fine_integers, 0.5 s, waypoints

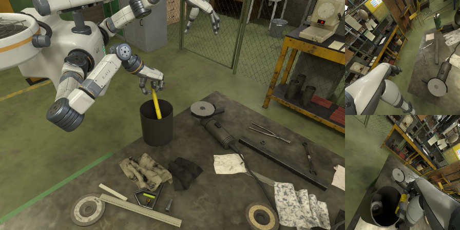R 362 -220 234, 7 -12 -99, 87 50 0, 3, tips 17 33 106, 18 59 108, 7 44 65, -10 43 57, -22 41 52. L 543 -41 418, 0 0 -100, -100 0 0, 96, tips 15 12 123, 21 -106 124, 4 -106 125, -13 -107 122, -28 -104 102. Camera 460 -952 761, -3 76 -65, 100 3 0
36191,-22035,23434,15120,26084,-1072,336,1737,3317,10633,1850,5896,10791,651,4410,6454,-1018,4285,5717,-2203,4134,5210,54291,-4146,41792,22210,-22209,1,9600,1504,1197,12309,2110,-10565,12424,399,-10618,12530,-1254,-10691,12154,-2815,-10436,10222

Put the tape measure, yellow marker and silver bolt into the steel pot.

36219,-22030,15672,15118,26093,-1039,20,1737,3717,10433,1950,5296,10391,651,4509,6354,-1014,4257,5642,-2113,4133,5177,54266,-4170,41799,22206,-22215,-3,9600,1504,1197,12309,2110,-10565,12424,399,-10618,12530,-1254,-10691,12154,-2814,-10436,10222
